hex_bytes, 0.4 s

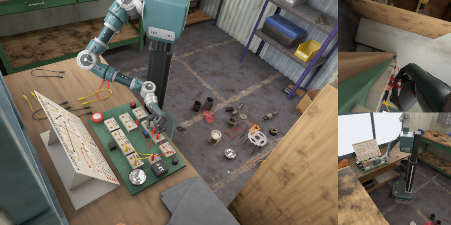R 55 951 717, -30 39 -87, 94 -5 -34, 0, tips 16 35 106, 19 55 107, 7 45 63, -10 43 56, -22 42 51. Base. Camera 1791, 10 74 67, 99 -14 0

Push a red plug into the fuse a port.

7F87EA7FC800800800FFD800800800800800800800800800800800800800800800800800800
